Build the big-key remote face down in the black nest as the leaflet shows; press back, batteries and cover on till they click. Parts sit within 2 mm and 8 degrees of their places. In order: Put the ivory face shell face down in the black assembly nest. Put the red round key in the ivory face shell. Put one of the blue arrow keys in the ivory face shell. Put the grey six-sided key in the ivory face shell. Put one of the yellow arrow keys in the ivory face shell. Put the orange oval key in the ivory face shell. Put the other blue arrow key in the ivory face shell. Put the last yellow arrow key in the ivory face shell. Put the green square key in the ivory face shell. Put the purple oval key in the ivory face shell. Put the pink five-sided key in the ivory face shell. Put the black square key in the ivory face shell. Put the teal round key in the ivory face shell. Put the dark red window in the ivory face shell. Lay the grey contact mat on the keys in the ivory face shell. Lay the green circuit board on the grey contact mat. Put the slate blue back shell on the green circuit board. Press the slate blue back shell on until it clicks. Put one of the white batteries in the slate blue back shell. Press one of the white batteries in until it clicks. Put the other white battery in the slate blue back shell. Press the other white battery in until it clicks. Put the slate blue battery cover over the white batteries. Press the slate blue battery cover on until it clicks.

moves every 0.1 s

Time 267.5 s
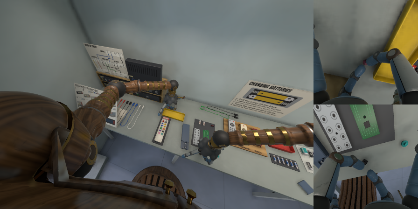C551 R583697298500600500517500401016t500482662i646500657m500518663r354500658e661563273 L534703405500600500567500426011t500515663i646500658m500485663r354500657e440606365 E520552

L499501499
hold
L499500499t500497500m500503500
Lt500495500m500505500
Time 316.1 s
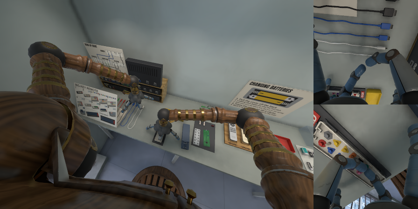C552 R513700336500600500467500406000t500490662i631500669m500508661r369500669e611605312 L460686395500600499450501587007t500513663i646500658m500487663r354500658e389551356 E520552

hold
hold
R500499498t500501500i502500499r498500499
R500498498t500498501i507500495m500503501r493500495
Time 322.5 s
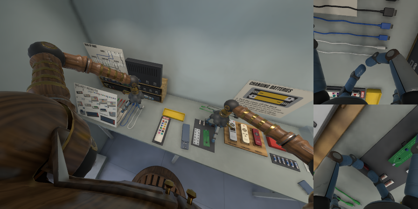C551 R622701354500600500406500535023t500479663i646500657m500521663r354500657e658606258 L460686395500600499450501587007t500513663i646500658m500487663r354500658e388551356 E520552

R500502499
hold
hold
Rt500503500m500497500
Rt500505500m500494500
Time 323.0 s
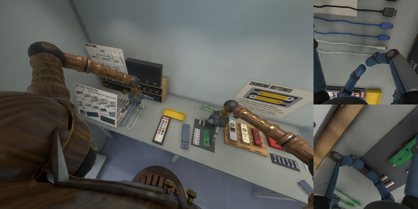C551 R622702354500600500406500535020t500480663i646500657m500520663r354500657e658606258 L460686395500600499450501587007t500513663i646500658m500487663r354500658e388551356 E520552

Rt500505500
Rt500501499m500498499
Rt500503498i498500502m500495497r502500502
Rt500504497i493500506m500494496r507500506
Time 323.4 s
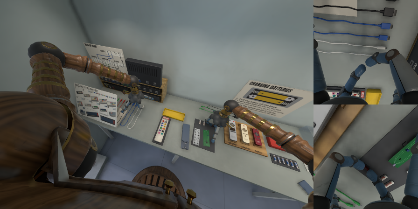C551 R622702354500600500406500535015t500483663i645500658m500517663r354500658e658606258 L460686395500600499450501587007t500513663i646500658m500487663r354500658e388551356 E520552

Ri491500508r508500507
Ri491500507r509500507
Ri492500506r508500506
Ri494500505
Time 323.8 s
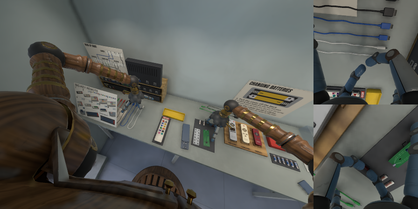C551 R622702354500600500406500535015t500483663i635500667m500517663r365500667e658606258 L460686395500600499450501587007t500513663i646500658m500487663r354500658e388551356 E520552

Ri493500505r507500505
Rr507500504
Ri497500502
hold
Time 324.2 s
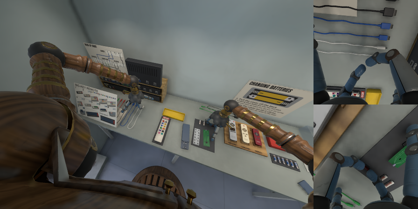C551 R622702354500600500406500535015t500483663i630500671m500517663r373500671e658606258 L460686395500600499450501587007t500513663i646500658m500487663r354500658e388551356 E520552

R500499499m501495497r504500502
R500498499i501500499m501496497
R500495499t500503498r501500501
R500493499i502500499m500496497r498500499
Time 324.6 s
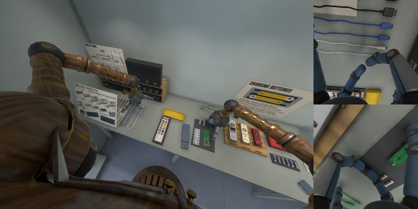C551 R622700354500600500406500535015t500483663i630500670m500518664r375500672e658606258 L460686395500600499450501587007t500513663i646500658m500487663r354500658e388551356 E520552

R500493499i500500499r497500498
R500492499i501500499r497500498
R500491499i503500498r497500498
R500491499i500500499
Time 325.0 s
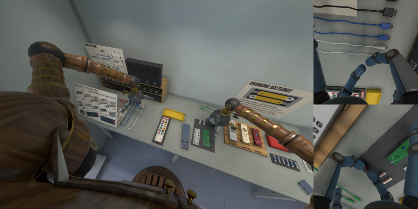C551 R622697354500600500406500535015t500483663i633500668m500518664r371500670e659604258 L460686395500600499450501587007t500513663i646500658m500487663r354500658e388551356 E520552

R500491499i499500500r498500499e501493505
R500491499499500500500i500500499r498500499
R500492499i501500500
R500494499
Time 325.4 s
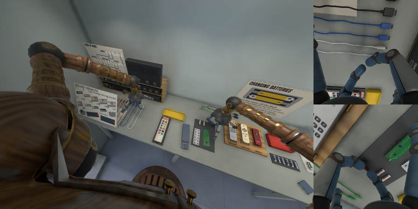C551 R622694354500600500406500535015t500483663i632500668m500518664r369500669e660602259 L460686395500600499450501587007t500513663i646500658m500487663r354500658e388551356 E520552

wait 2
Ri501500499
hold
R499499499
R492495500i499500500
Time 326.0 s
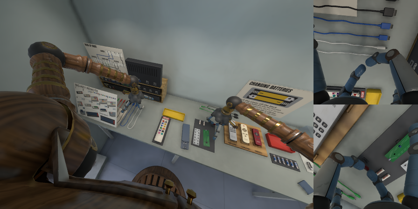C551 R622693354500600500406500535015t500483663i633500668m500518664r369500669e660601259 L460686395500600499450501587007t500513663i646500658m500487663r354500658e388551356 E520552

R484492502
R476490504
R469490505
R464493505
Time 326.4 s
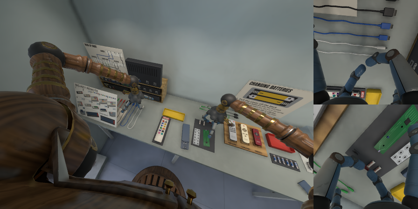C551 R610689356500600500406500535015t500483663i631500669m500518664r369500669e658601263 L460686395500600499450501587007t500513663i646500658m500487663r354500658e388551356 E520552

R460497506e488503523
R459499506e486503525
R459499506e484505525
R459499506e482506525
